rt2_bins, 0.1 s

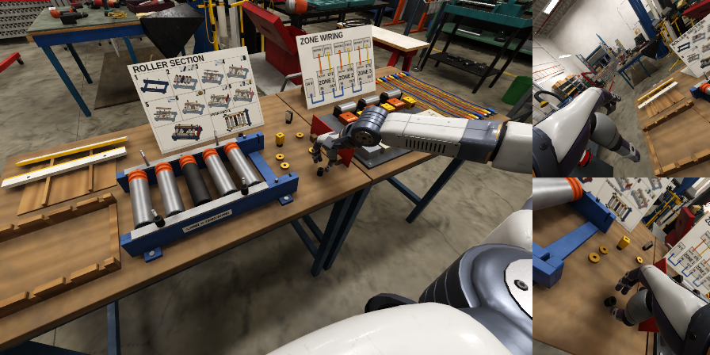R 518 -443 50, 0 0 -100, 100 0 0, 32, tips 16 23 125, 24 70 126, 6 70 125, -10 40 66, -21 39 60. L 441 395 374, 42 0 -91, -91 0 -42, 96, tips 15 12 123, 21 -106 124, 4 -106 125, -13 -107 122, -28 -104 102. Base. Camera 121 -36 549, 61 -31 -72, -45 -89 0

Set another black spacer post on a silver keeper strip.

0 128 129 126 128 128 128 170 128 128 128 128 128 128 128 128 128 128 128 128 128 128 128 128 128 128 128 128 128 0 128 128 128 128 128 128 128 128 128 128 128 128 128 128 128 128 128 128
